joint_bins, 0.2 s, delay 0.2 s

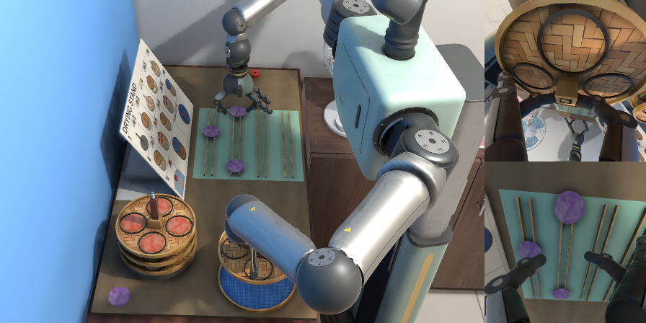R joints 97 95 -124 120 -67 -13 -66, 303 -471 79, 0 1 -100, -100 3 0, 57, tips 0 -38 135, 23 102 129, 0 36 137, -23 101 131. L joints 99 49 -120 126 -46 15 -29, 339 100 157, -28 -45 -85, 95 -28 -16, 25, tips 0 24 129, 23 -87 141, 0 -19 130, -23 -88 141. Torso joints 854. Camera 559 983 1332, -13 -69 -71, -99 16 2

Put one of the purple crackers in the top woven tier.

122 128 124 115 140 131 91 116 128 128 128 128 128 128 128 128 128 128 128 128 135 131 132 132 125 133 134 21 128 128 128 128 128 128 128 128 128 128 128 128 128
